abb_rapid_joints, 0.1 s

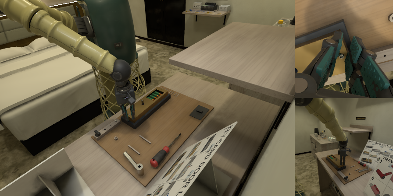R joints 124 28 38 107 -65 -53 69, 717 -138 84, 0 0 -100, -22 -97 0, 16. Torso joints 605. Base. Camera 1304 -265 620, -74 29 -61, 42 90 -9
MoveAbsJ [124.4,28.0,38.4,107.1,-64.9,-52.8,69.4], vmax, fine, tool0;
g_MoveTo 16.4;
Set_torso [605.0];
Set_base [0.0,0.0,0.0];

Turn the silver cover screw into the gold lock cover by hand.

MoveAbsJ [122.1,29.7,42.3,107.0,-68.0,-55.8,44.3], vmax, fine, tool0;
g_MoveTo 15.9;
Set_base [0.2,0.0,0.0];
